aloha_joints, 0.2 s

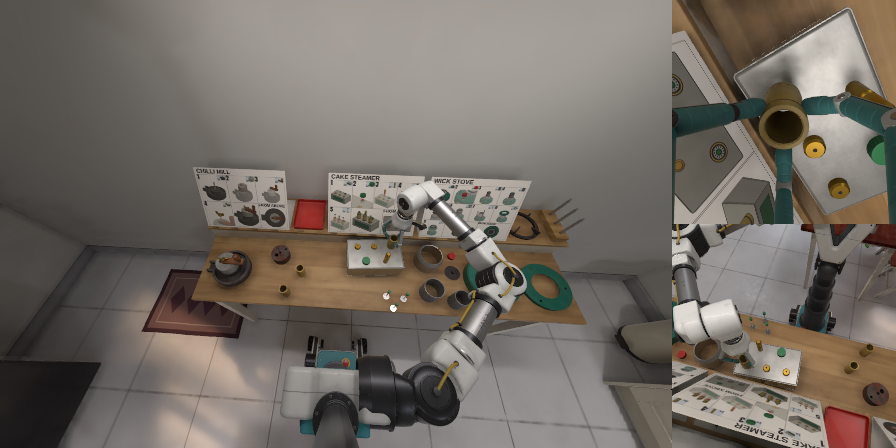R joints 85 49 -77 86 -96 97 93, 575 -239 176, 0 0 -100, -56 83 0, 35, tips 0 -24 198, 21 11 199, -21 12 199. Torso joints 366. Base. Camera 73 -5 1077, 54 3 -84, 5 -100 0
[1.483, 0.849, -1.350, 1.498, -1.668, 1.695, 1.616, 0.20, 0.000, -0.024, 0.198, 0.021, 0.011, 0.199, -0.021, 0.012, 0.199, 0.366, 0.000, 0.000, 0.000]

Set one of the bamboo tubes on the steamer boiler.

[1.476, 0.843, -1.353, 1.488, -1.668, 1.693, 1.612, 0.11, 0.000, -0.013, 0.196, 0.005, 0.003, 0.194, -0.005, 0.004, 0.194, 0.366, 0.000, 0.000, 0.000]
